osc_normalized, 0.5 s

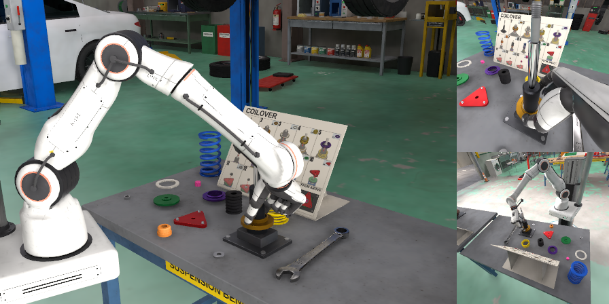R 560 -142 808, -21 46 -86, 92 39 -1, 37, tips 22 30 176, 22 113 178, 9 64 89, -14 61 79, -31 59 72. Camera -114 -1214 1391, 46 83 -31, 87 -49 -2

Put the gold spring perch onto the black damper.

[-0.018, 0.018, 0.000, 0.006, 0.004, -0.811, 0.68, 0.000, 0.000, 0.000, 0.000, 0.000, 0.000, 0.000, 0.000, 0.000, 0.000, 0.000, 0.000, 0.000, 0.000, 0.000]
